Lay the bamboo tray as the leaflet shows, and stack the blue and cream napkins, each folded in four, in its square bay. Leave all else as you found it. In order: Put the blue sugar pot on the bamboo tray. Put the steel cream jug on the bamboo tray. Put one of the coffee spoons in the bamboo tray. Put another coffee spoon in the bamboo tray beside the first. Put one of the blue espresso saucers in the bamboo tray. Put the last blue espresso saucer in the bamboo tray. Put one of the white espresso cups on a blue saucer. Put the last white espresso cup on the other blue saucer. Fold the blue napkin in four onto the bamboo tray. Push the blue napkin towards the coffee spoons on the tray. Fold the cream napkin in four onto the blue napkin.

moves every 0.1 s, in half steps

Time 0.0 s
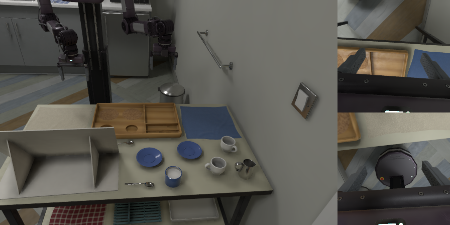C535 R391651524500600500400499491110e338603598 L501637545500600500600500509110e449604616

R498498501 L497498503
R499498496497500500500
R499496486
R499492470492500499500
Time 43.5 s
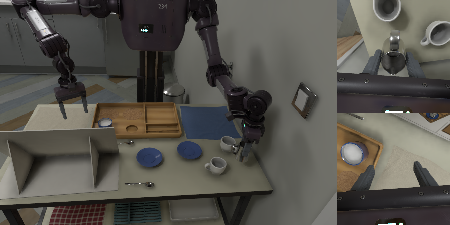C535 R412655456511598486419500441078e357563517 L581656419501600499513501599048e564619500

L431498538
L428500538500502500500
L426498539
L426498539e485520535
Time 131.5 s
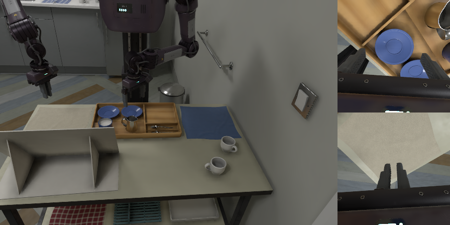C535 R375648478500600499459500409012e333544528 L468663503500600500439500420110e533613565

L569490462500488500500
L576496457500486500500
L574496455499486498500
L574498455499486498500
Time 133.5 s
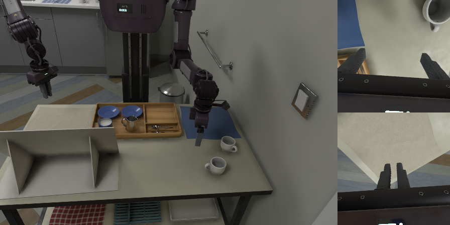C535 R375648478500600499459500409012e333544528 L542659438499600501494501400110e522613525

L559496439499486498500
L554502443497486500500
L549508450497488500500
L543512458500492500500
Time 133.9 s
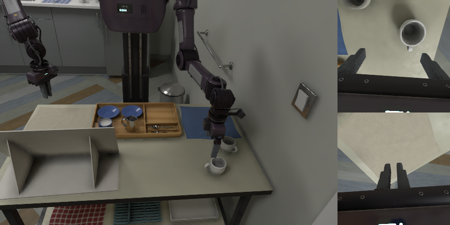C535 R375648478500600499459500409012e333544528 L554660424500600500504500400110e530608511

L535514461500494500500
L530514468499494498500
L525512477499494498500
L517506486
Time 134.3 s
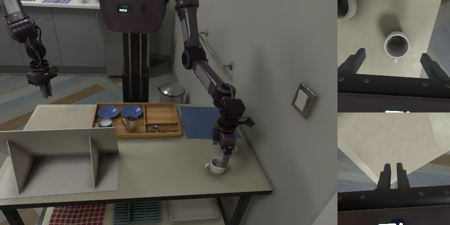C535 R375648478500600499459500409012e333544528 L561663417500600501509501400110e535601503

L509502492
hold
hold
hold
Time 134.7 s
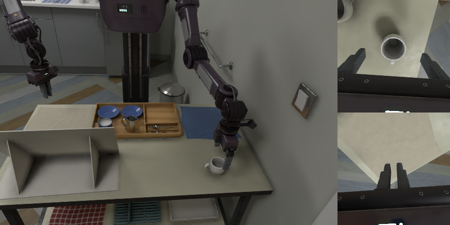C535 R375648478500600499459500409012e333544528 L562664415500600501510501400110e536600501

L503504503
L500508503
L500514503
L498518504
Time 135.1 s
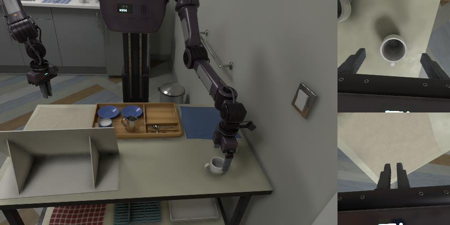C535 R375648478500600499459500409012e333544528 L562666415500600501510501400110e536600501

L498522504
L498522504
L497520503
L497522503
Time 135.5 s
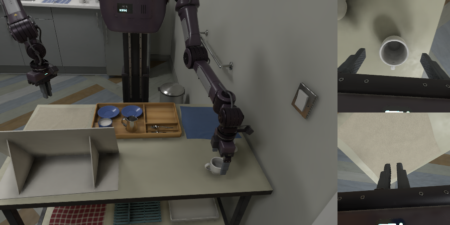C535 R375648478500600499459500409012e333544528 L561671415500600501509501400110e536600501

L500522503
L503522503
L501520502
L500518503
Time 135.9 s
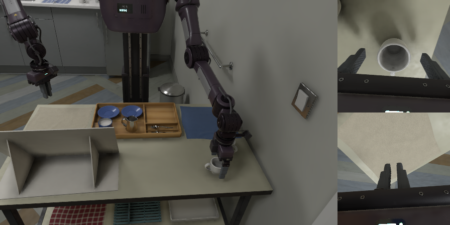C535 R375648478500600499459500409012e333544528 L561677415500600501510501400110e537598500

L500512503
L501508502
L501504502
hold
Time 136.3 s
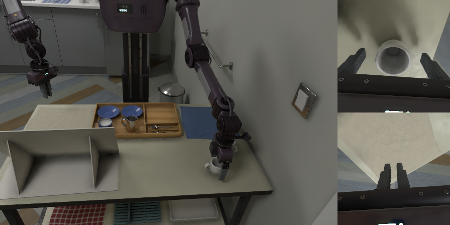C535 R375648478500600499459500409012e333544528 L561678415500600501510501400110e537597499

hold
hold
L500498503498498501495
hold
L501498504500500500500
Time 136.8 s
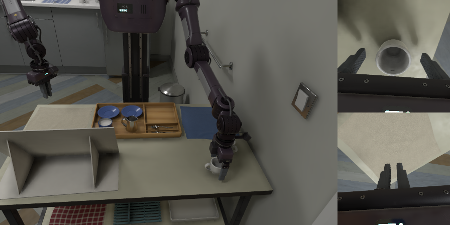C535 R375648478500600499459500409012e333544528 L561678415500600500510500401110e537598499

hold
L501498504500500500495
hold
L500498503500500500495
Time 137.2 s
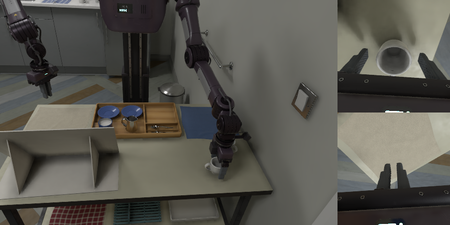C535 R375648478500600499459500409012e333544528 L561678415500600500510500401100e537598499

hold
L501498502500500500495
hold
L503498503500500500495
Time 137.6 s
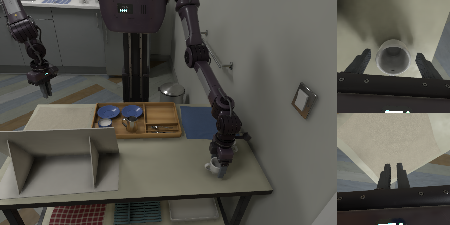C535 R375648478500600499459500409012e333544528 L561678415500600500510500401085e537598499

hold
L500498503500500500495
hold
L500498503498500501495
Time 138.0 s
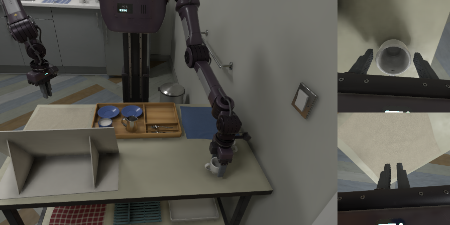C535 R375648478500600499459500409012e333544528 L561678415500600501510501401075e537598499

hold
L501500504500500500495
hold
L503498503500500500495
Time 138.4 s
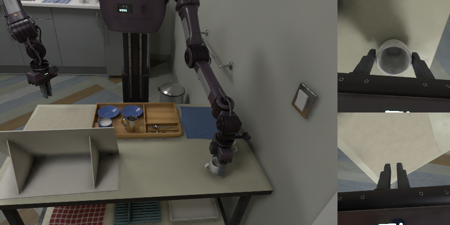C535 R375648478500600499459500409012e333544528 L561679415500600500510500401065e537598499

hold
L500498503500500500495
hold
L500498503500500500495
hold
L501498504500500500495
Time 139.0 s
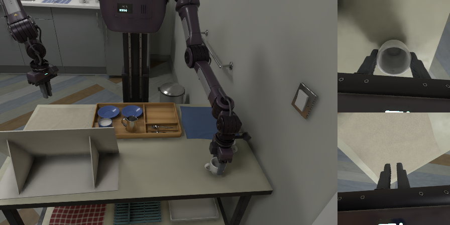C535 R375648478500600499459500409012e333544528 L561678415500600501510501401060e537598499

hold
hold
L501498502
hold
hold
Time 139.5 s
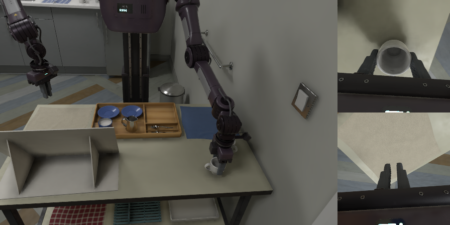C535 R375648478500600499459500409012e333544528 L561678415500600501510501401060e537597499

hold
L501494504
L499486506
L498474507
L497464505
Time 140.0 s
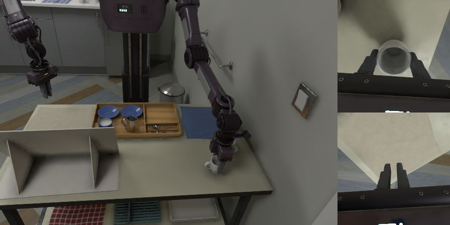C535 R375648478500600499459500409012e333544528 L561676416500600501510501401060e537599500

L493454508
L490450513500502500500
L483456524500504500500
L475468536501506502500
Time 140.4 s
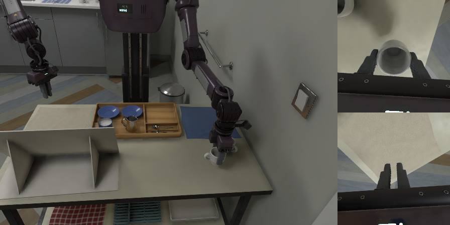C535 R375648478500600499459500409012e333544528 L559667418500600500509500400060e534603506

L462482549501508502500
L454492560500510500500
L444498568500510500500
L442498568500510500500
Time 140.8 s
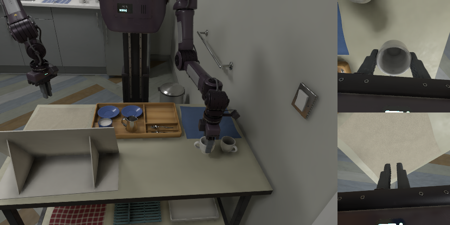C535 R375648478500600499459500409012e333544528 L548663431500600500502500400060e527611519

L442498568501512502500
L442500568501512502500
L443500566500512500500e478514569
L443498566500512500500e484510569
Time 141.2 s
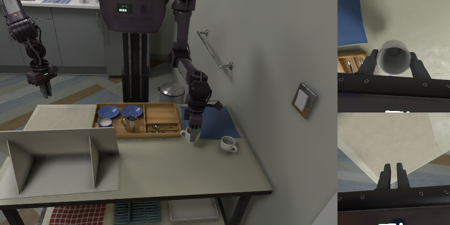C535 R375648478500600499459500409012e333544528 L534663446501600500493500400060e520616535

L443498566501512502500
L444500568501512502500
L444498568501512502500
L442498568500512500500
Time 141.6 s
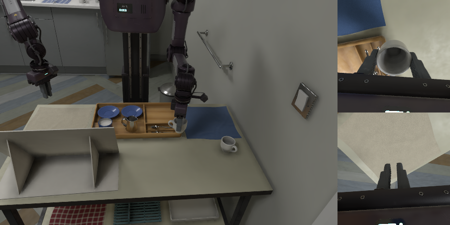C535 R375648478500600499459500409012e333544528 L521663460500600500483500401060e517616550

L443500566500512500500
L446502567501510502500
L448502566501510502500
L445500565500512500500
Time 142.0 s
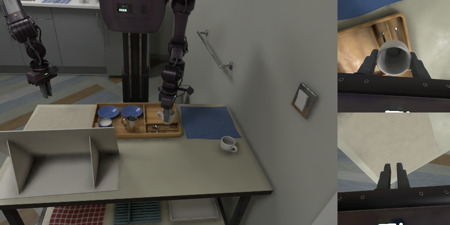C535 R375648478500600499459500409012e333544528 L510663473500600500476500403060e519614564

L442498562500512500500
L438498557501512502500
L434500548501512502500
L426500539500514500500
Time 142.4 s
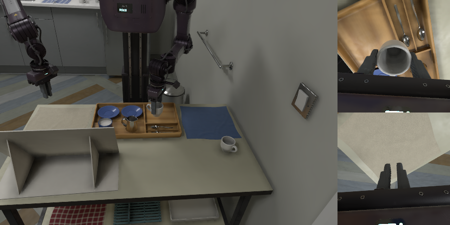C535 R375648478500600499459500409012e333544528 L496663486500600500467501406060e527611571

L420502528498514501500
L417504521500512503500
L414500521501512502500
L417496521500514500500
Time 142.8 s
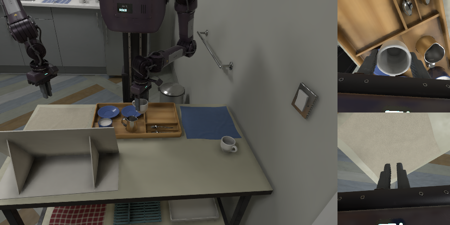C535 R375648478500600499459500409012e333544528 L475664493500600500456500410060e531613564

L418498523500514500500
L421500523501512502500
L422500522500512503500
L427502521500512503500
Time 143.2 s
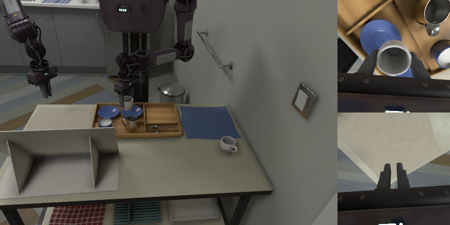C535 R375648478500600499459500409012e333544528 L457664498501600500448500415060e527615555

L433504516500508500500
L436508510500506500500
L445512506
L455512505
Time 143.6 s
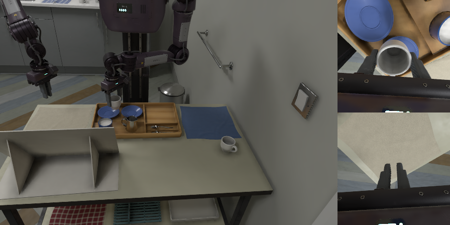C535 R375648478500600499459500409012e333544528 L443666500501600500443501418060e519616547

L464512506
L471510505
L481506502
L488502502
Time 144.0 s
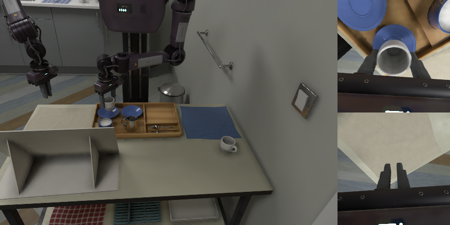C535 R375648478500600499459500409012e333544528 L436669500501600500444501417060e515616544

hold
L501500502
hold
hold
